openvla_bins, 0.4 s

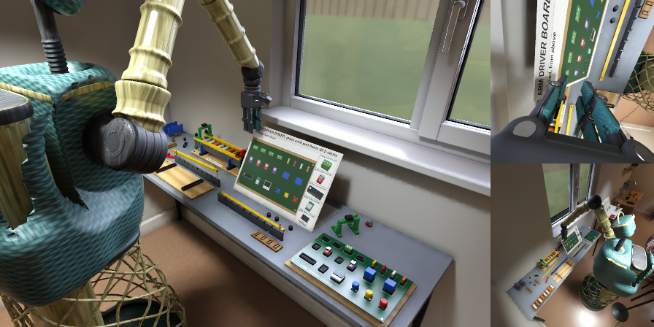R 28 -152 1364, 0 88 47, -78 30 -55, 26. Base. Camera 1515, -1 -88 -47

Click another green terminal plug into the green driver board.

128 128 128 128 128 128 60 128 128 174
